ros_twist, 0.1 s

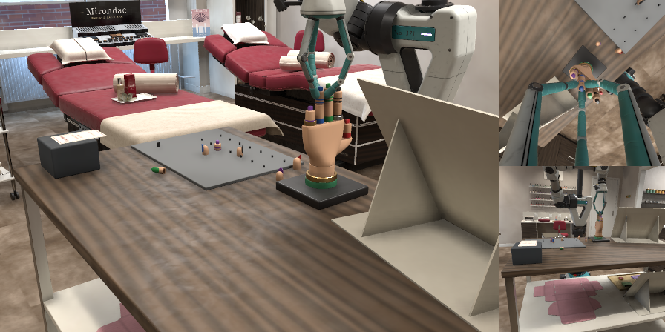R 437 38 1076, 1 2 -100, -99 -12 -1, 11, tips 0 -14 198, 10 6 198, -9 5 198. Base. Camera 1196 757 1285, -59 -74 -33, -78 63 -2

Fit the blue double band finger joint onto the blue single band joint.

twist: {linear: {x: -0.002, y: 0.000, z: -0.009}, angular: {x: 0.00, y: 0.00, z: 0.00}}
gripper: {position: 0.000}
thumb: {thumb_x: 0.000, thumb_y: 0.000, thumb_z: 0.000}
index: {index_x: 0.000, index_y: 0.000, index_z: 0.000}
middle: {middle_x: 0.000, middle_y: 0.000, middle_z: 0.000}
cmd_vel: {linear: {x: 0.000, y: 0.000}, angular: {z: 0.00}}
